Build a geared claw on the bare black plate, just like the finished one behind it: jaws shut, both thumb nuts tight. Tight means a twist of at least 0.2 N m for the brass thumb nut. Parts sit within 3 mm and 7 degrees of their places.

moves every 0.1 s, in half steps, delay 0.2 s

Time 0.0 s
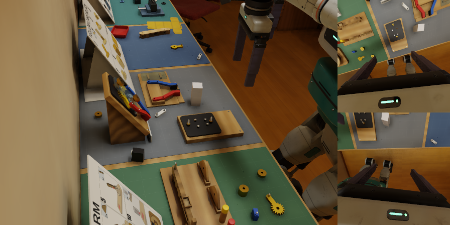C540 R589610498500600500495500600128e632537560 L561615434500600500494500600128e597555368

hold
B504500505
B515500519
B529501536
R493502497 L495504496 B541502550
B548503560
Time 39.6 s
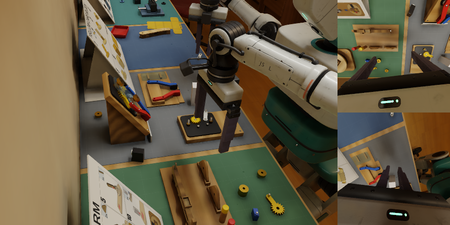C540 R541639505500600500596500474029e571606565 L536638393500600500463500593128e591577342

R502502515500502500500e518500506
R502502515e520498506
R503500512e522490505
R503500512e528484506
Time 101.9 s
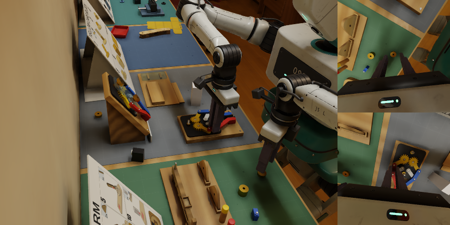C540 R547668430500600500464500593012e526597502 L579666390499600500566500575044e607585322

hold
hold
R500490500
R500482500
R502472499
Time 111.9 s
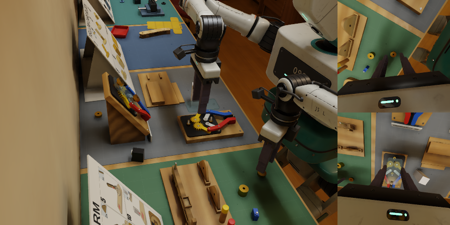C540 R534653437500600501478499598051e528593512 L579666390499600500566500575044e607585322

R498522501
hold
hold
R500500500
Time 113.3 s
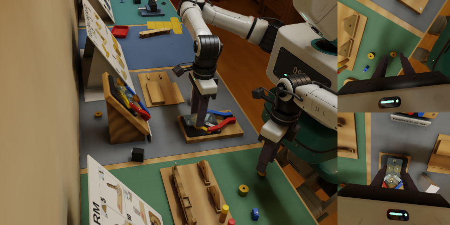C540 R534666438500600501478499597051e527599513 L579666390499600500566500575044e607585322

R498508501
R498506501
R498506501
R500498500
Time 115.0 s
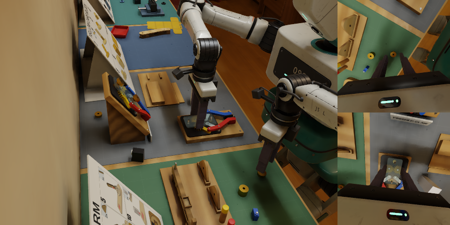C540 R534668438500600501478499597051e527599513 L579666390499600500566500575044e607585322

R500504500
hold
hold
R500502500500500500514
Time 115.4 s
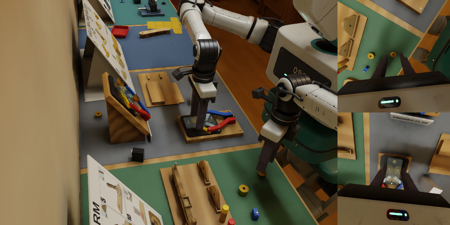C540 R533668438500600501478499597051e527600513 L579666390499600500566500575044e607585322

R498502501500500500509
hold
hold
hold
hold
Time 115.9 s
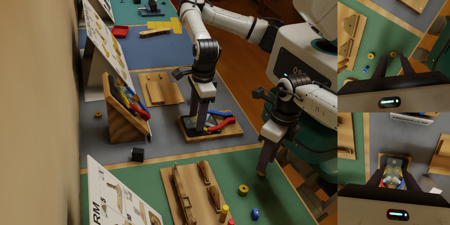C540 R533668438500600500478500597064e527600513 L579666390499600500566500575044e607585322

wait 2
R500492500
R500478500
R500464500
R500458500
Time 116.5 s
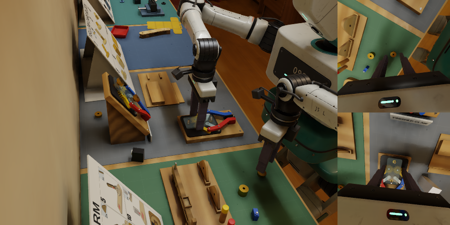C540 R533667438500600501478499597060e527600513 L579666390499600500566500575044e607585322

R500464500
R502474499
R502486499
R500496500
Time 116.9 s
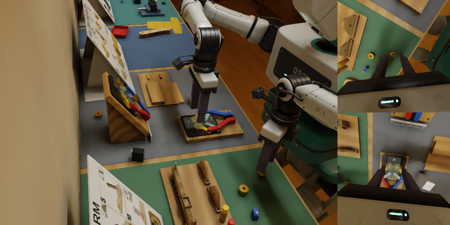C540 R533659438500600500478500598060e528596513 L579666390499600500566500575044e607585322

hold
hold
R496480505500500500480
R489458512
R478440518
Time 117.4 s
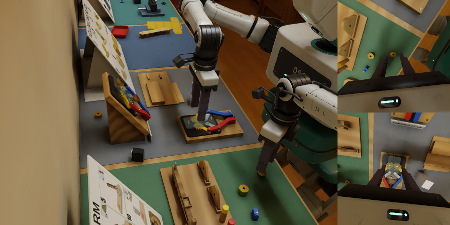C540 R533658438500600501478499597060e528596513 L579666390499600500566500575044e607585322

R469428522500502500500e514472519
R459426528500504500500
R451432535500504500500
R444444542500504500500
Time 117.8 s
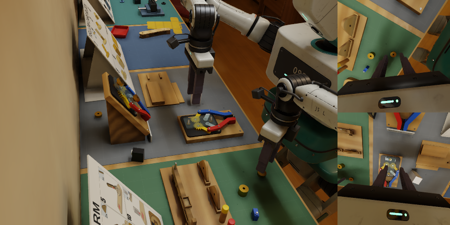C540 R528644442500600500479500598040e530591516 L579666390499600500566500575044e607585322

R441456546500506500500e517482523
R436468545501508502500e517476520
R430474543501508502500e512484511
R423482539503508501500e508484502
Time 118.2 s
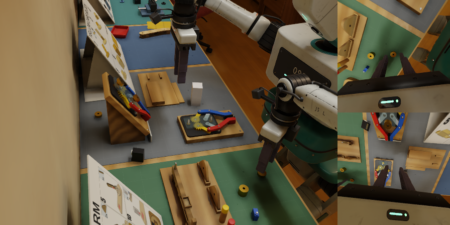C540 R515632451500600499483501598040e533588521 L579666390499600500566500575044e607585322

R418488530501508502500e501488490
R415490522501508502500e495492480
R415494518501508502500
R411498508501506502500
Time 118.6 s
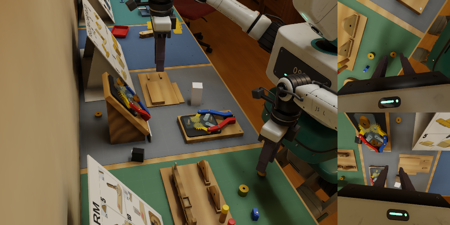C540 R498628459501600500489500599040e535585522 L579666390499600500566500575044e607585322

R411502501501506502500
R430504497
R453504496499502503500
R476504499500502504500
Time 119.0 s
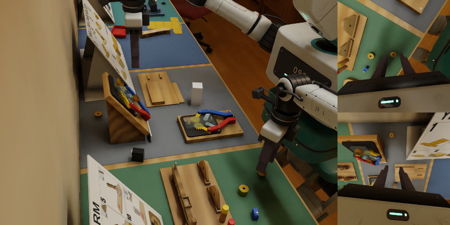C540 R480628461501600500494500600040e531585512 L579666390499600500566500575044e607585322

hold
hold
hold
hold
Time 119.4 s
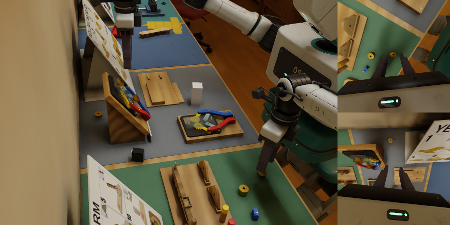C540 R475628461500600500494500600040e530585507 L579666390499600500566500575044e607585322

L500504500
L500508500500498500500
L500510500
L499512498500498500500
L499512498
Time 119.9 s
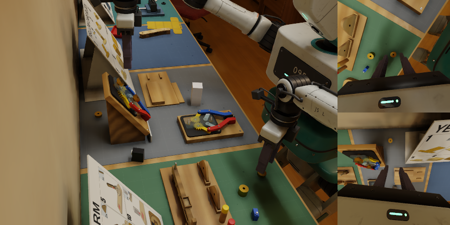C540 R475628461500600500494500600040e530585507 L579666390499600500565500576044e607585322

L502510499
L502510499500498500500
L500510500
L500510500
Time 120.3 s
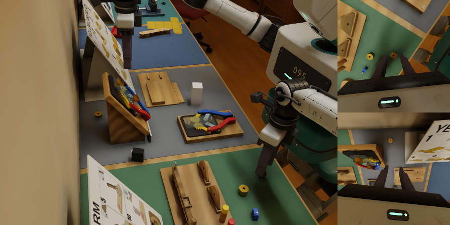C540 R475628461500600500494500600040e530585507 L579669390499600500565500576044e606587322

L500512500
L500512500
L500512500500498500500
L502512499
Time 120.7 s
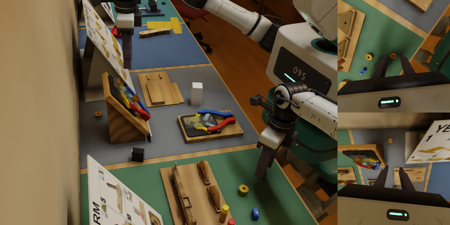C540 R475628461500600500494500600040e530585507 L579671390499600500564500577044e605588321

L502512499
L500510500
L498510501
L500508500
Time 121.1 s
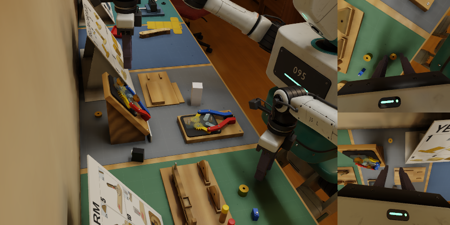C540 R475628461500600500494500600040e530585507 L580674390500600500563500577044e605589321

hold
hold
L500500500500500500460
L500500500500500500460
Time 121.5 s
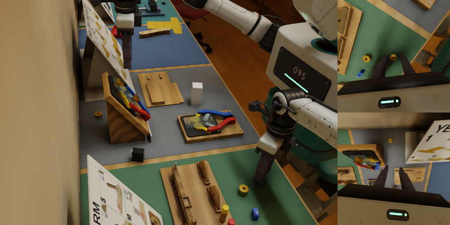C540 R475628461500600500494500600040e530585507 L579676390499600500563500577044e604590321

L500500500500500500460
L500500500500500500465
hold
hold
hold
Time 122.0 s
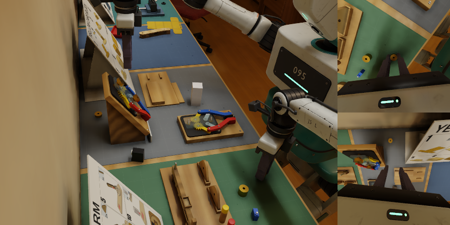C540 R475628461500600500494500600040e530585507 L579676390499600500563500577024e604590321

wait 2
L498484501
L497466502
L494448509
L489438516500498500500e503464517
L484438527500496500500
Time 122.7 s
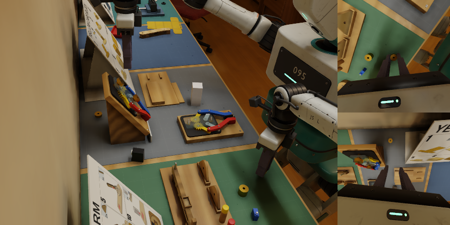C540 R475628461500600500494500600040e530585507 L579671390499600500563500577024e605588321

L479444534500496500500
L473454543500494500500
L467462549500494500500
L466472554500494500500
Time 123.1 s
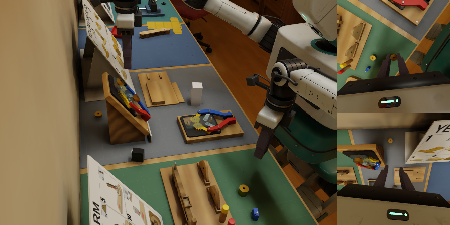C540 R475628461500600500494500600040e530585507 L575658397499600500561501579024e603581326

L465478557500492500500e463478554
L465486557501492502500e466482554
L463492558501492502500e466490554
L462494559501492502500e465494557
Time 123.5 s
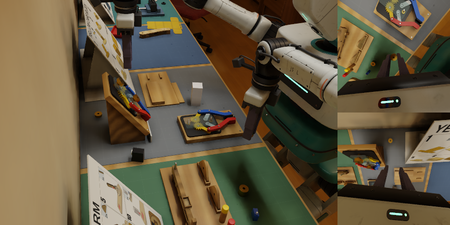C540 R475628461499600500494500600040e530585507 L567652409500600499557501582024e595576338

L463494561500492500500e467496561
L463498561501494502500e469498560
L462500559501494502500e472502557
L461500558503492501500e475504558
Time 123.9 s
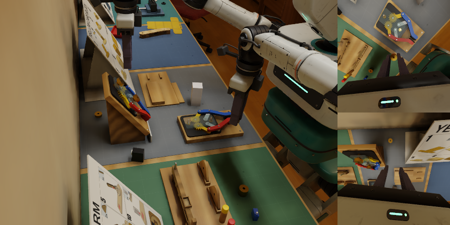C540 R475628461500600500494500600040e530585507 L559650422500600499552501586024e587574351

L461500558501492502500
L462504559501492502500
L467512556501492502500
L478534537
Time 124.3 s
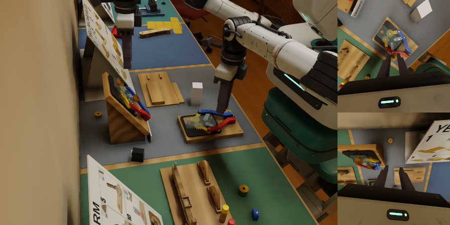C540 R475628461500600500494500600040e530585507 L551650435500600499547501588024e581575365

L491552515e486520516
L498550504e490516504
L500538500e493512500
L502520499
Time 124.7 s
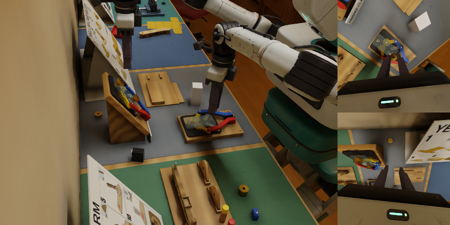C540 R475628461500600500494500600040e530585507 L547659442499600500544501590024e577579374

hold
hold
hold
L498500497501500497500
L497502495
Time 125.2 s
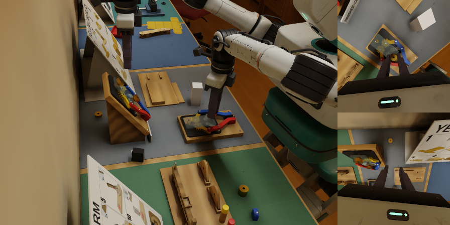C540 R475628461500600500494500600040e530585507 L547662442499600500544500590024e576581374

L497502495
L498502497
hold
L499500498
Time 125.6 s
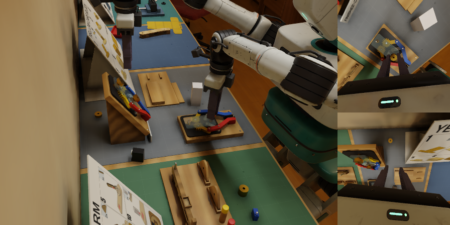C540 R475628461500600500494500600040e530585507 L547663441500600500544499590024e576582373

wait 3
L498500501
L498502501
hold
hold
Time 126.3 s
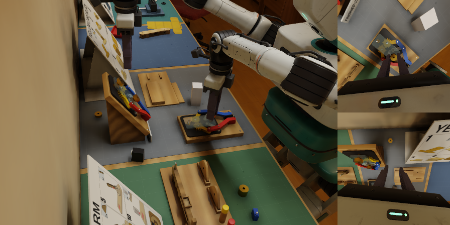C540 R475628461500600500494500600040e530585507 L546663440500600500544500590024e576582373

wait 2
L503500501
hold
L500502500
hold
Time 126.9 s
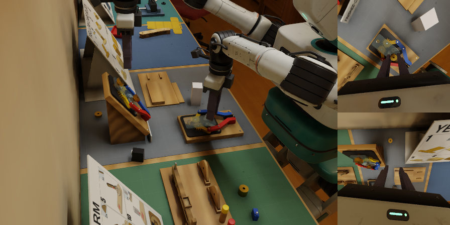C540 R475628461500600500494500600040e530585507 L546663441500600500544500590024e576582373

L500502500
L500502500
hold
L500504500
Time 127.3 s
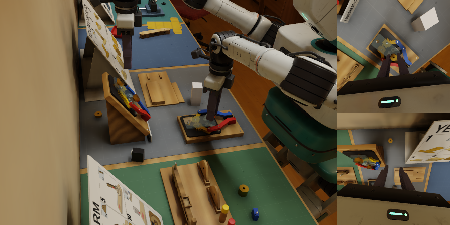C540 R475628461500600500494500600040e530585507 L546664441500600500544500590024e576582373

L501504497
L501504497
L499502498
L499502498
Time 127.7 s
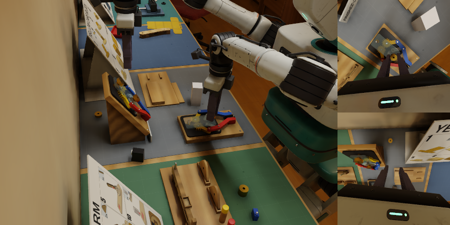C540 R475628461500600500494500600040e530585507 L546664441500600500544499590024e576583373

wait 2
L500502500
hold
L500502500
L500502500
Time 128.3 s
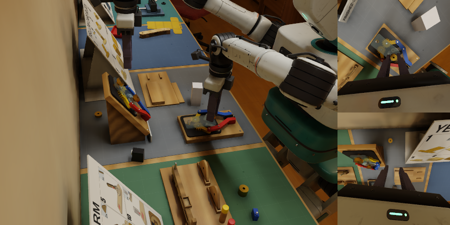C540 R475628461500600500494500600040e530585507 L546665441500600500544500590024e575583373

hold
L500502500
hold
hold
L500504500
hold
L500500500
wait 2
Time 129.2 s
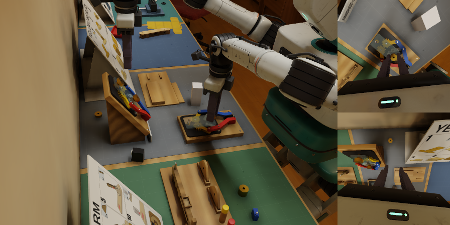C540 R475628461500600500494500600040e530585507 L547665441500600500544499590023e575583373

hold
hold
hold
L500500500500500500506
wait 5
L500500500500502500500
L500500500500514500500
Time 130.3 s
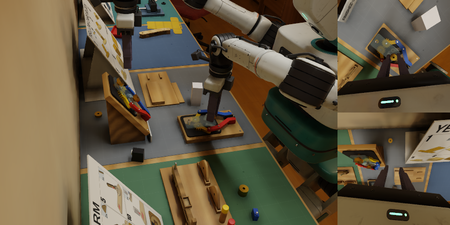C540 R475628461500600500494500600040e530585507 L547665441500600500544499590024e575583373

L500500500500526500500
L500500500500530500500
L500500500500530500500
L500500500500530500500
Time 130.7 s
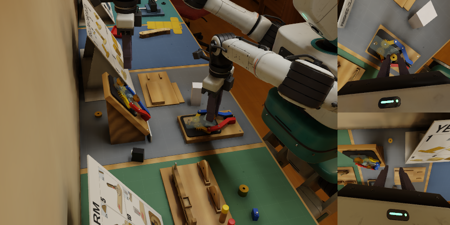C540 R475628461500600500494500600040e530585507 L547665441500600500556500583024e575584373

L500500500500530500500
L500500500500530500500
L500500500500530500500
L500500500500532500500
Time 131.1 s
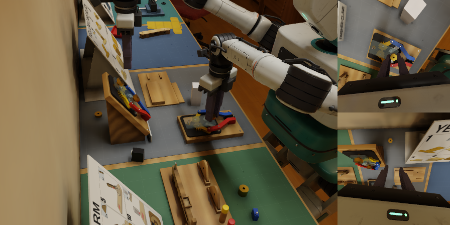C540 R475628461500600500494500600040e530585507 L546665441500600500573500568024e574586372

L500500500500532500500
L500500500500530500500
L501500502500530500500
L501500502500530500500
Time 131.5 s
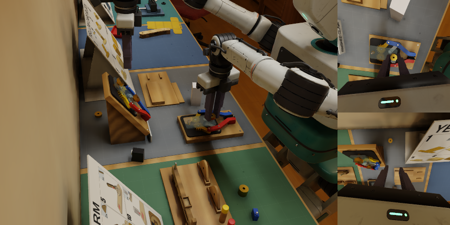C540 R475628461500600500494500600040e530585507 L546665441500600500587500549024e573588371

L501500502500530500500
L500500500500530500500
L500500500500530500500
L500500500500530500500
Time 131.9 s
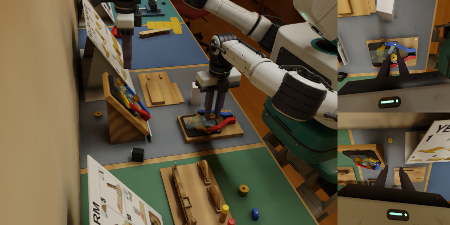C540 R475628461500600500494500600040e530585507 L546665441500600500596500528024e573590371

L500500500502528499500
L501500502502516499500
hold
L501500502500500500500
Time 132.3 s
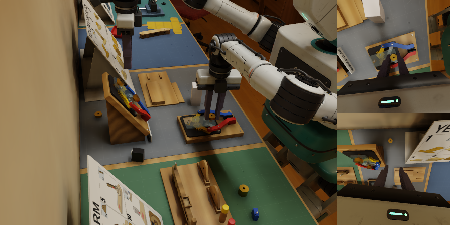C540 R475628461500600500494500600040e530585507 L546665441501600500600499507024e572592371

hold
L500500500500508500500
L500500500500536500500
L498500501500564500500
L498500501500576500500
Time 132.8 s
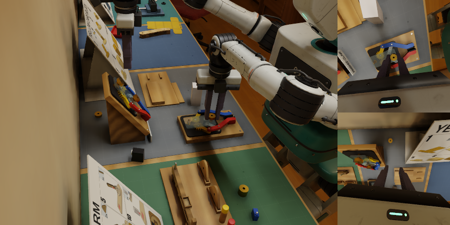C540 R475628461500600500494500600040e530585507 L546665441501600500600499500024e572592370

L499500503500578500500
L499500503500578500500
L501500502502578499500
L501500502502578499500
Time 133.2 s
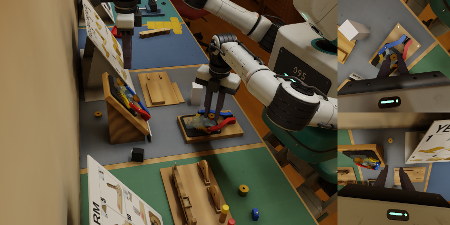C540 R475628461500600500494500600040e530585507 L546665441500600499584499446024e571596370

L501500502502578499500
L501500502502578499500
L501500502500578500500
L501500502500576500500
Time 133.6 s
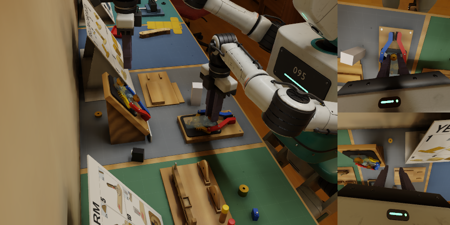C540 R475628461500600500494500600040e530585507 L546665441501600500540499408024e570600370

L501500502502578499500
L501500502502578499500
L501500502502578499500
L501500502502578499500
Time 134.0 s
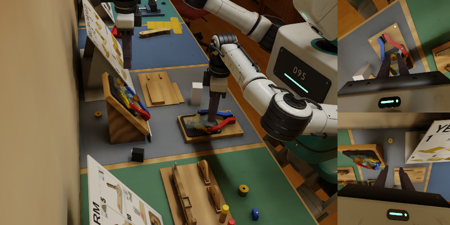C540 R475628461500600500494500600040e530585507 L546665441500600499482499402024e570603370

L501500502500578500500
L501500502500556500500
L501500502502526499500
hold
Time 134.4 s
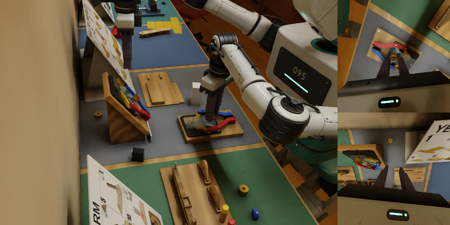C540 R475628461500600500494500600040e530585507 L546665441500600499432499427024e569605370

hold
L500500500500500500515
L500500500500500500514
hold
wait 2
